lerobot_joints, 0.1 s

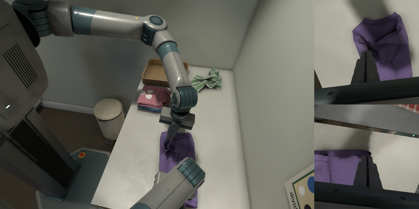R joints 72 23 -94 76 -91 84 -36, 598 -122 37, -27 0 -96, -96 1 27, 2. L joints 78 26 -98 89 87 -80 -27, 591 111 83, -15 0 -99, 99 -1 -15, 2. Torso joints 779. Base. Camera 624 -321 772, -13 66 -74, 98 19 -1
{"right_j1.pos": 71.6, "right_j2.pos": 22.6, "right_j3.pos": -94.4, "right_j4.pos": 76.4, "right_j5.pos": -91.5, "right_j6.pos": 83.7, "right_j7.pos": -35.6, "right_grip.pos": 2, "left_j1.pos": 77.7, "left_j2.pos": 25.5, "left_j3.pos": -97.9, "left_j4.pos": 88.9, "left_j5.pos": 86.8, "left_j6.pos": -80.2, "left_j7.pos": -26.7, "left_grip.pos": 2, "t1.pos": 779.4, "forward.pos": 0.0, "left.pos": 0.0, "turn_left.pos": 0.0}

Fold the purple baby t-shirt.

{"right_j1.pos": 71.3, "right_j2.pos": 19.1, "right_j3.pos": -93.8, "right_j4.pos": 66.7, "right_j5.pos": -87.2, "right_j6.pos": 87.6, "right_j7.pos": -42.1, "right_grip.pos": 0, "left_j1.pos": 77.8, "left_j2.pos": 21.4, "left_j3.pos": -98.2, "left_j4.pos": 77.0, "left_j5.pos": 91.2, "left_j6.pos": -81.9, "left_j7.pos": -34.9, "left_grip.pos": 0, "t1.pos": 778.2, "forward.pos": -0.1, "left.pos": -0.2, "turn_left.pos": 0.0}
